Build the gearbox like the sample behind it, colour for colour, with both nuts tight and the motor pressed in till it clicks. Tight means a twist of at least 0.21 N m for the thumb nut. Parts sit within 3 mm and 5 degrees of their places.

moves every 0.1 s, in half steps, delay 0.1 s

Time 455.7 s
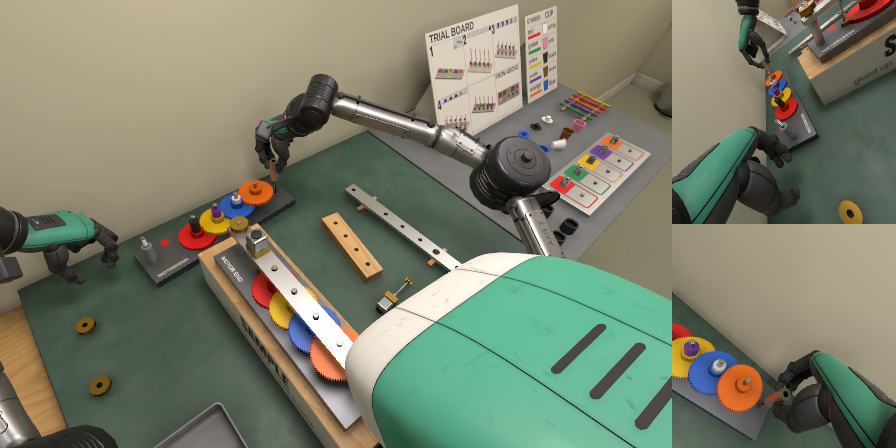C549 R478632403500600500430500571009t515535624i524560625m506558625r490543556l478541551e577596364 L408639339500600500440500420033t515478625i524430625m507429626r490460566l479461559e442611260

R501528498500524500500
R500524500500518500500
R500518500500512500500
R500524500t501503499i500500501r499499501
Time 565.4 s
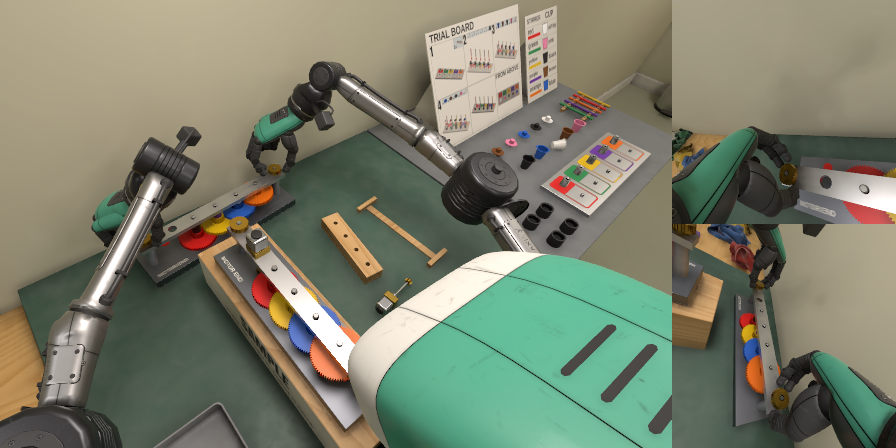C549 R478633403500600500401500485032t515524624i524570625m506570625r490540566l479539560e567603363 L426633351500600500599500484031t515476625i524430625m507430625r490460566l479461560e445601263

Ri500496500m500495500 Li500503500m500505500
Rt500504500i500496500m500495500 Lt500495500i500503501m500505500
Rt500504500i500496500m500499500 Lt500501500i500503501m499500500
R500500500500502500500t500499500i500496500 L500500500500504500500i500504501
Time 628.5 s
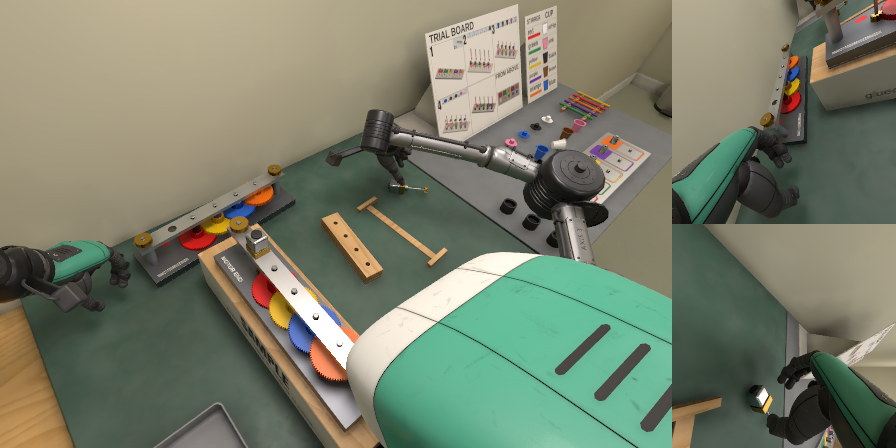C549 R548642416555584497502502600042t515518624i523575625m506575625r490540566l479539560e602602367 L417641329500600500473500404032t515477624i523430625m506430626r490459566l478460559e434614230

R499506502502520494500e470494501
R500508500503514497500
R501510498e490492499
R501514498501502498500
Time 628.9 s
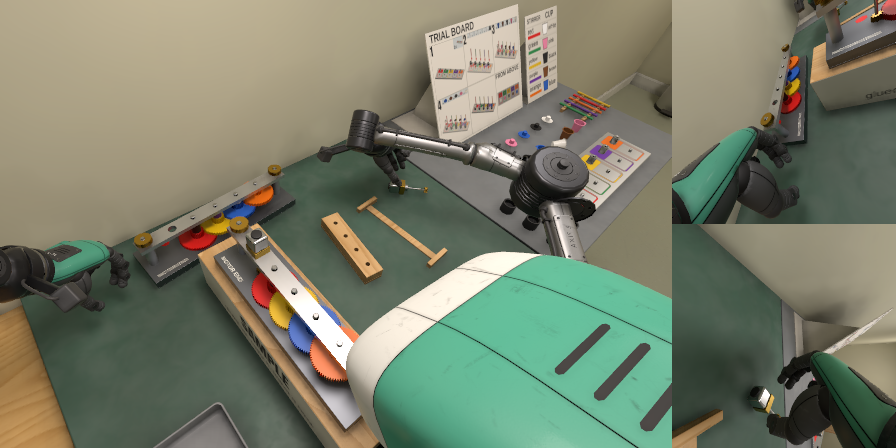C549 R547643416556582492513500599042t515518624i523575625m506575625r490540566l479539560e598602367 L417641329500600500473500404032t515477624i523430625m506430626r490459566l478460559e434614230

hold
R500502500
hold
hold
R500504497500496500500
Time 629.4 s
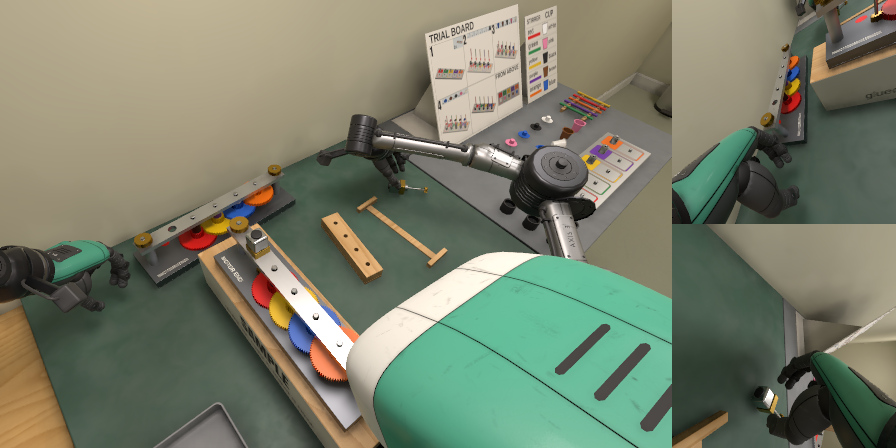C549 R548645416557582492514500599042t515518624i523575625m506575625r490540566l479539560e597601367 L417641329500600500473500404032t515477624i523430625m506430626r490459566l478460559e434614230

R498510496500494500500
R497516497500496500500
R498518499500498500500
R498518499
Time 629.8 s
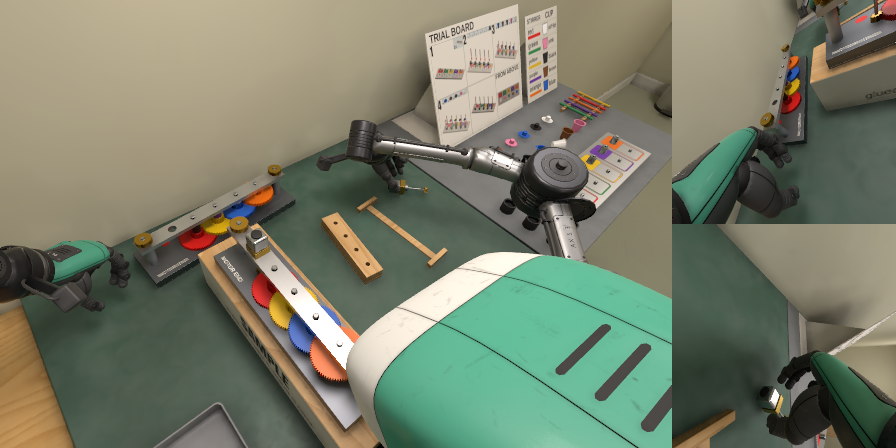C549 R547648416557582494510500599042t515518624i523575625m506575625r490540566l479539560e598603368 L417641329500600500473500404032t515477624i523430625m506430626r490459566l478460559e434614230

R500516500
R500512500
R501508498
R501506498
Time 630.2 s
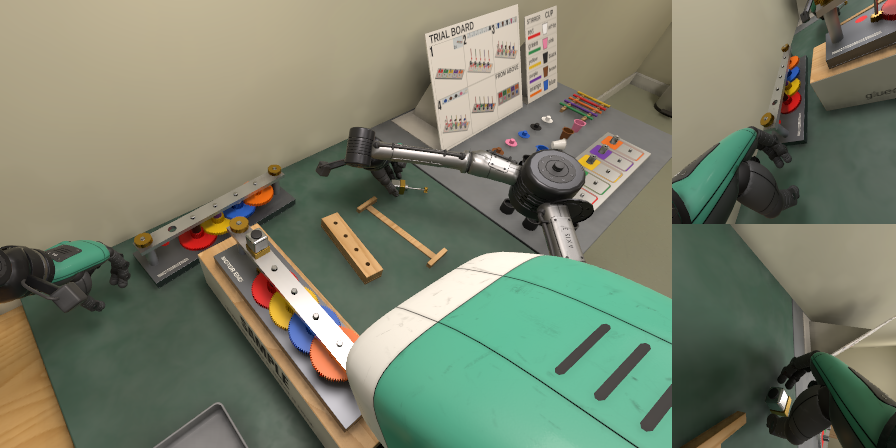C549 R547651416557582494510500599042t515518624i523575625m506575625r490540566l479539560e598604368 L417641329500600500473500404032t515477624i523430625m506430626r490459566l478460559e434614230

hold
R500502500
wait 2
Rt500502500i501498500m500497500
Rt500505500i501496500m500495500
hold
Rt499504500i500496500m500495500
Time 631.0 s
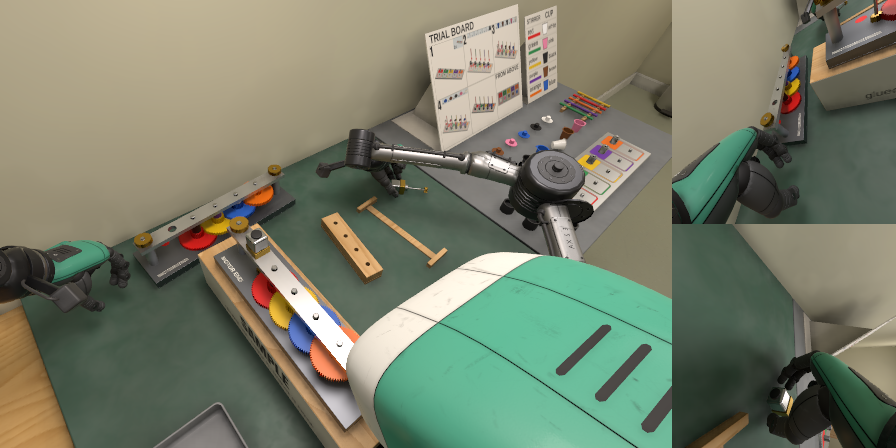C549 R547651416557582495510499599037t516521624i523574625m506571625r490540566l479539560e598604368 L417641329500600500473500404032t515477624i523430625m506430626r490459566l478460559e434614230

Rt499504500i500495500m500495500
Rt500504500m500495500
Rt500504500i500495500m500495500
Rt500504500i501495500m500495500
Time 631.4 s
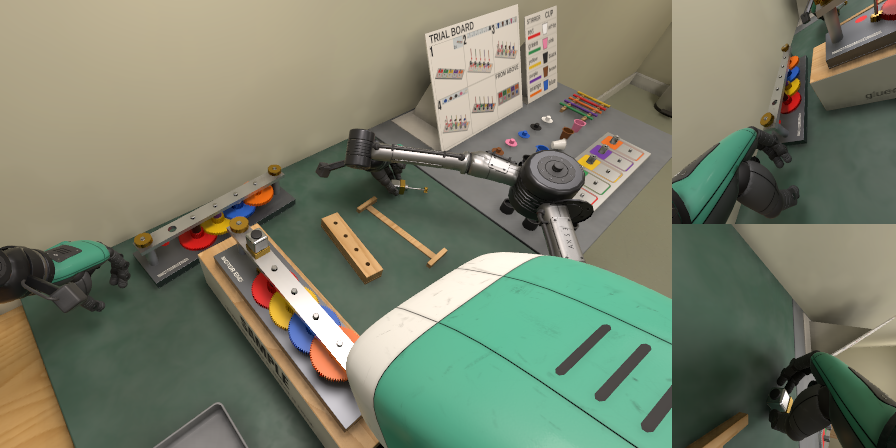C549 R547651416557582495510499599028t515525624i523571625m506566625r490540566l479539560e598604368 L417641329500600500473500404032t515477624i523430625m506430626r490459566l478460559e434614230

Rt500504500i501495500m500495500
Rt500499500i501494500m500500499
Ri500494500
Ri500493500
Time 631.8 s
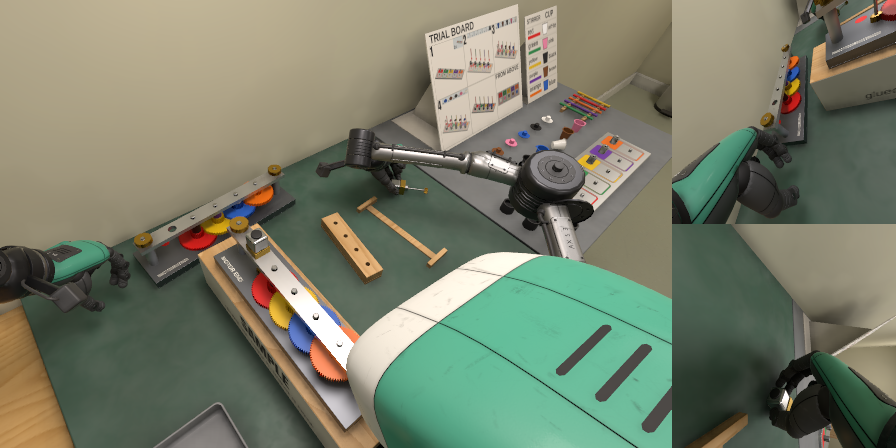C549 R547651416557582495510499599025t515526625i524567626m506564625r490540566l479539560e598604368 L417641329500600500473500404032t515477624i523430625m506430626r490459566l478460559e434614230

Ri500493499
Ri500492500m500501501
Rt500503499i500497499
Rt501517496i499492497m500494498r500501498l500501499
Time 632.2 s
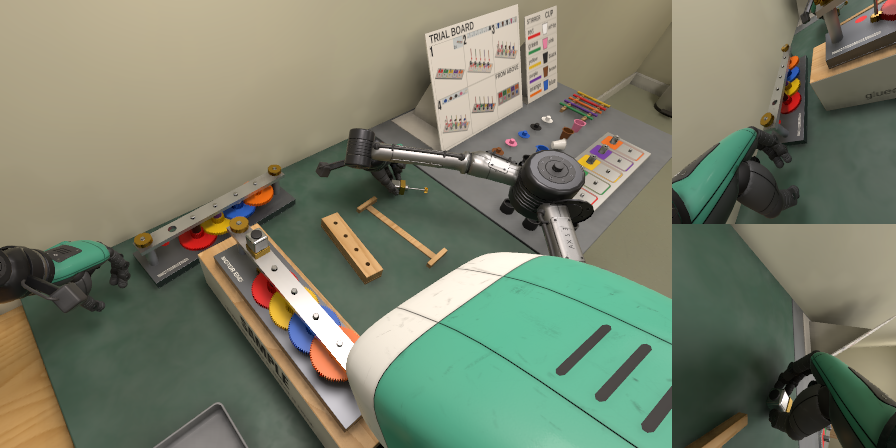C549 R547651416557582495510499599024t515524625i524562627m506565625r490540566l479539560e598604368 L417641329500600500473500404032t515477624i523430625m506430626r490459566l478460559e434614230

Rt503530490i498486494m499487495r500500497l500500497
R501502498t505537485i497481492m499484492l501500497
R501500498i497480492r500500497l501500497
R501496498i497479492m499484493r500500497l501501497
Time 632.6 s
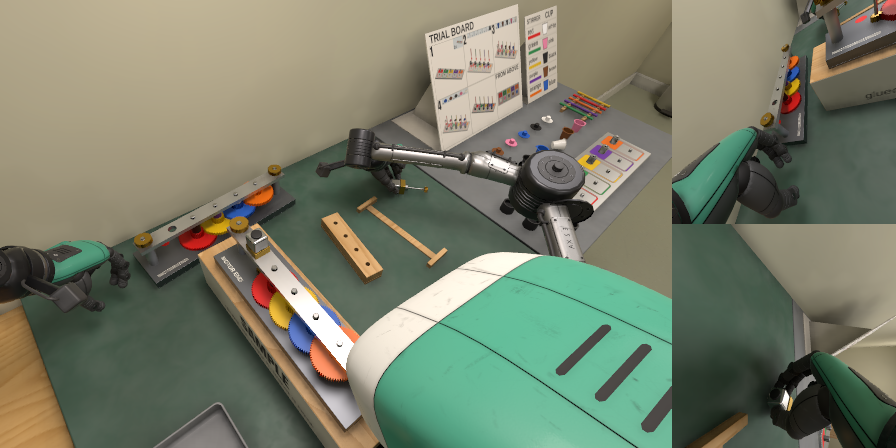C549 R547651416557582495510499599019t515529624i524562626m506563625r490540563l479539557e598604368 L417641329500600500473500404032t515477624i523430625m506430626r490459566l478460559e434614230

R501490498
R500486500t504528490i497483494m499488495r500500497l500500498e500488497
R500482500t503525491i496485494m499489495l500500498
R500478500r500501497l500500498
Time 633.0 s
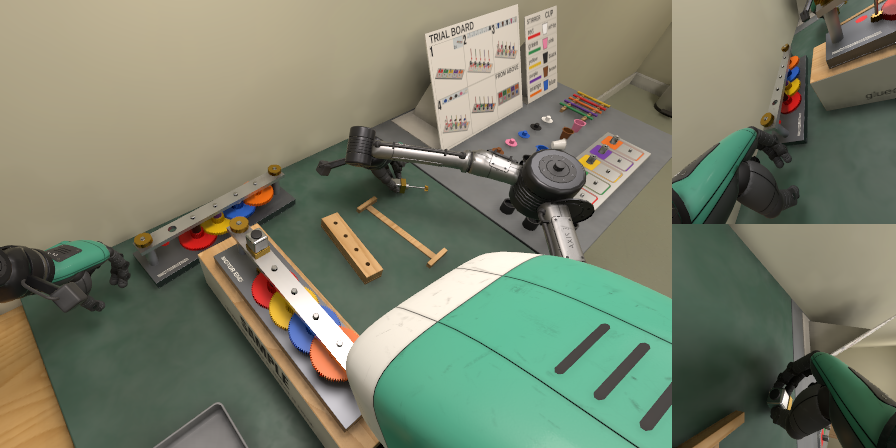C549 R547650416557582494510500599019t515528624i525561626m506563625r490540561l479540554e598603368 L417641329500600500473500404032t515477624i523430625m506430626r490459566l478460559e434614230

R500476500t504527490i497484494l500501498
R499476502t504530488i498482493m500487494r500501498
R500484500t505534486i497480492m500486493r500501498l500501499
Rt505535485i497479492m499485493l500501499
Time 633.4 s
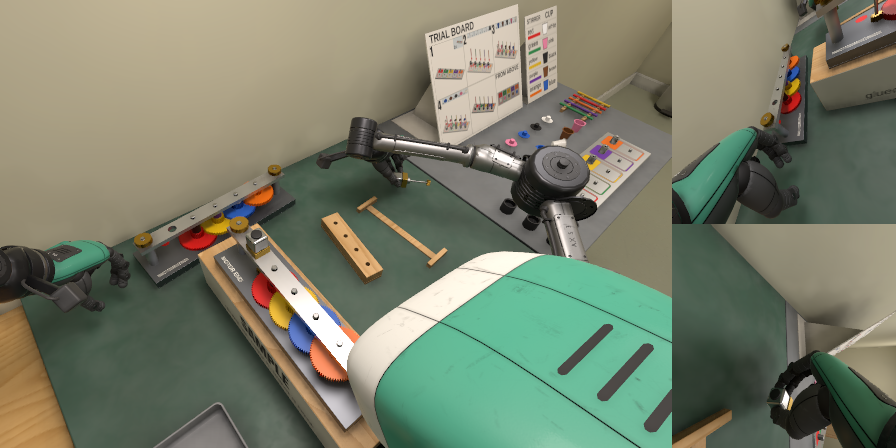C549 R547645416557582494510500599019t515528624i524562626m506563625r490541558l479541552e598601367 L417641329500600500473500404032t515477624i523430625m506430626r490459566l478460559e434614230

Rr500501499
Rr500502499
hold
R500494500
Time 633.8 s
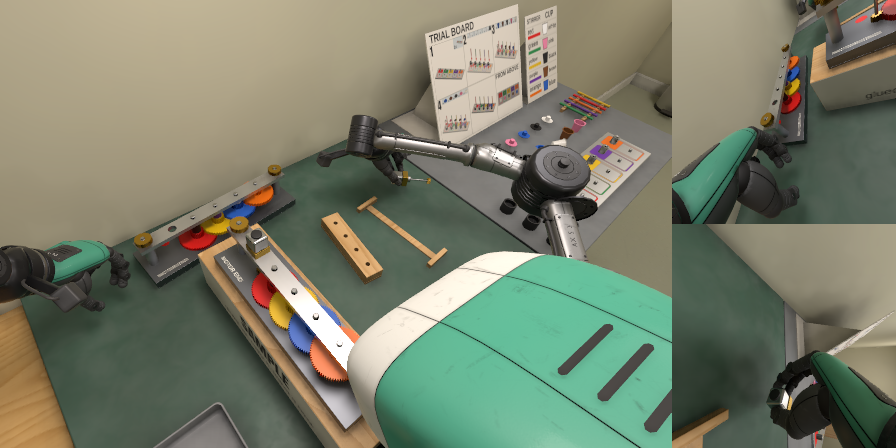C549 R547644416557582494510500599019t514528624i526561626m506563625r490542556l478541551e598601367 L417641329500600500473500404032t515477624i523430625m506430626r490459566l478460559e434614230

R501488498
R500478497e498482496
R498470499499500502500e498472493
R495466496499498504500
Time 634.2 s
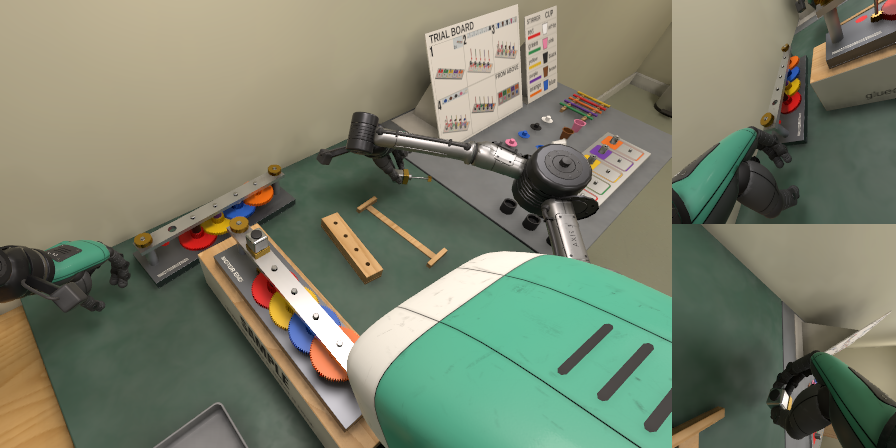C549 R547642416557582494510500599019t514528624i526561626m506563625r490543556l478542551e598599367 L417641329500600500473500404032t515477624i523430625m506430626r490459566l478460559e434614230

R494468495498496509500t507536484
R488470493494494516500
R482472490492490522500
R479472488491488524500
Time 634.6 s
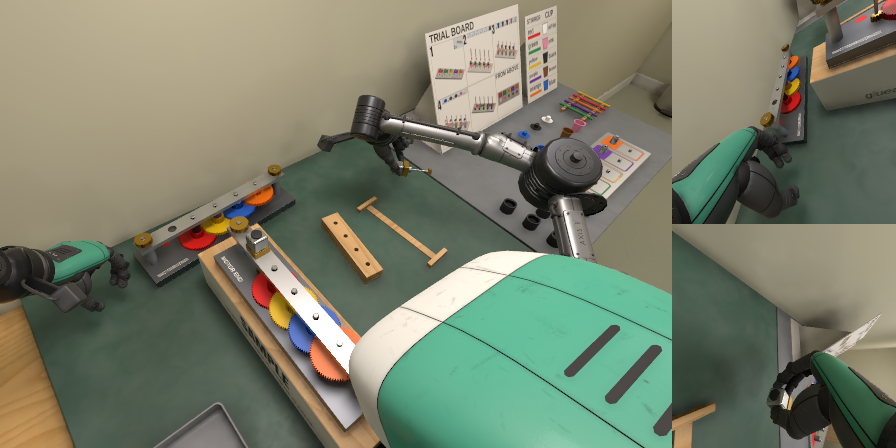C549 R545635415551586494508503600019t515528624i526561626m506563625r490543556l478542551e599596366 L417642329500600500473500404032t515477624i523430625m506430626r490459566l478460559e434613230

R479472488491490526500i494479491
R476472488491490526500
R476474488491488526500e521494494
R476474491491488526500
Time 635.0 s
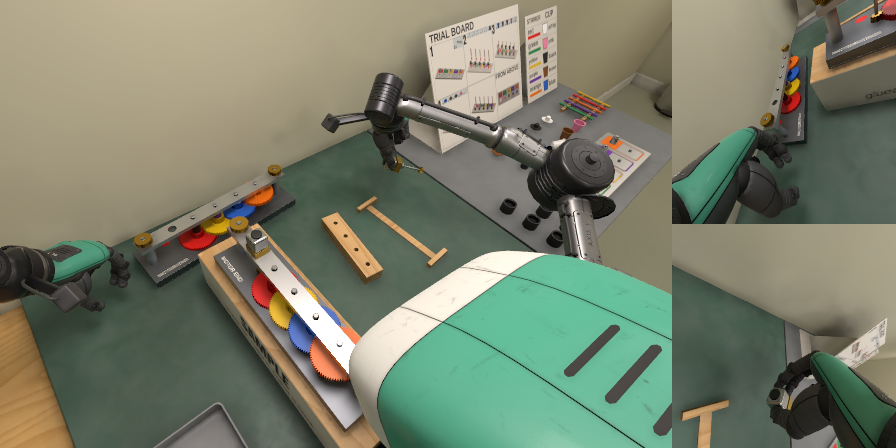C549 R539629412533594491496511599019t515528624i523562626m506562625r490543556l478542551e605595365 L417641329500600500473500404032t515477624i523430625m506430626r490459566l478460559e434614230

R475474490491488526500
R475468490490488528500
R477472486490488528500
R476474488490488528500
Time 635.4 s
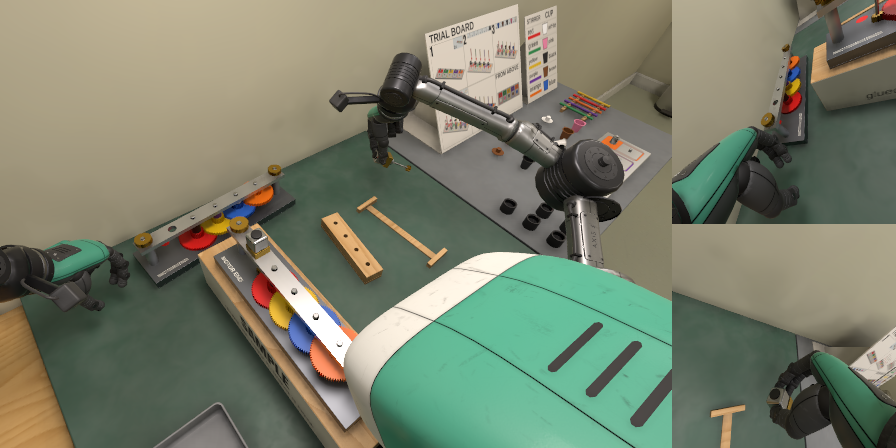C549 R533624410516598487486515598019t516528624i523562626m506562625r490543556l478542551e607595365 L417641329500600500473500404032t515477624i523430625m506430626r490459566l478460559e434614230

R476476491491490526500
R478476492491490526500
R476476491490488528500
R475476490490488528500
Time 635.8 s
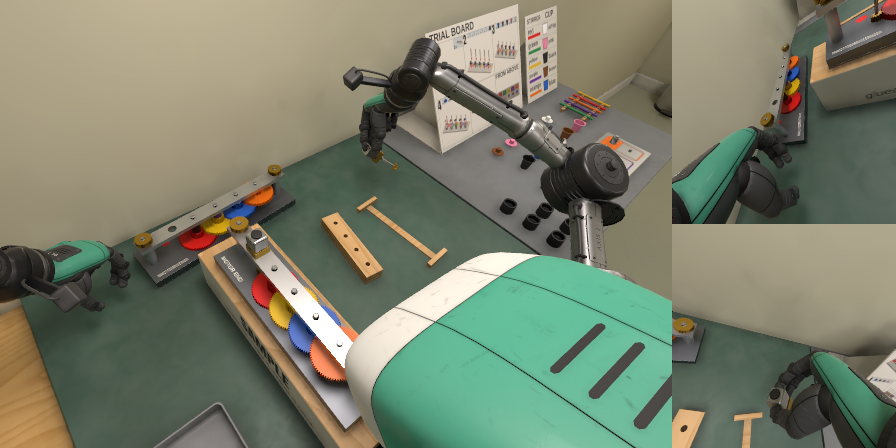C549 R527619407498598481474518595019t516528624i523562626m506562624r490543556l478542551e610597364 L417641329500600500473500404032t515477624i523430625m506430626r490459566l478460559e434614230

R472476487491488526500
R467480483491488526500
R461484481493490528500
R457486480491490529500t505535485m500486494
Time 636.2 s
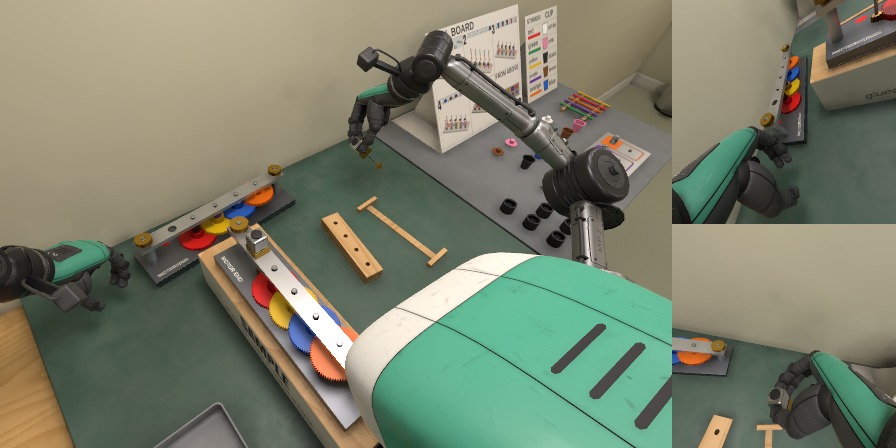C549 R520614404480594473462518591019t516528624i523562626m506562624r490543556l478542551e611599365 L417641329500600500473500404032t515477624i523430625m506430626r490459566l478460559e434614230

R457488480491488526500
R473494485494492516500
hold
hold
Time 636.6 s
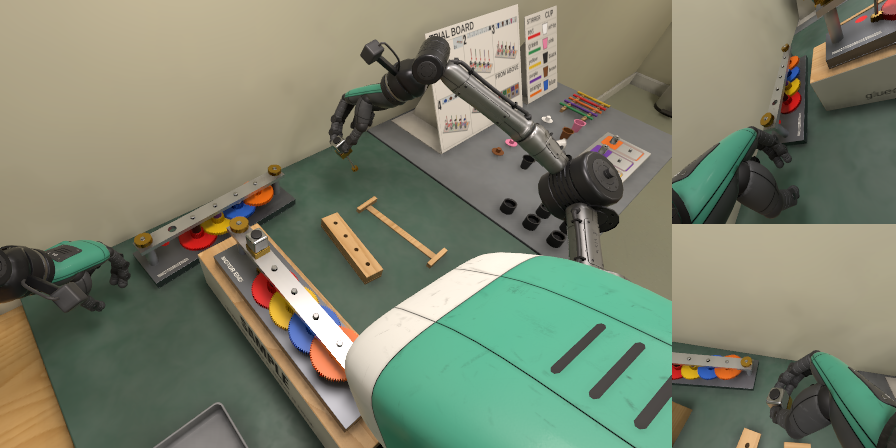C549 R511612400467588466452515587019t516528624i523562626m507562625r490543556l478542551e611601365 L417641329500600500473500404032t515477624i523430625m506430626r490459566l478460559e434614230

hold
hold
R478494492495496512500
R454490483492490522500
